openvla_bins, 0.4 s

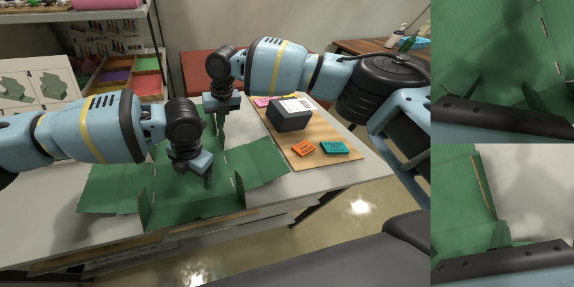R 17 -66 554, -1 66 75, 98 -15 14, 0. L -63 95 460, 0 66 75, 84 41 -36, 89. Base. Head -13 48. Camera 421, 0 -67 -75

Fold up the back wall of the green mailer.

136 137 88 168 104 144 0 128 128 128 128 128 128 208 128 128 128 128 128
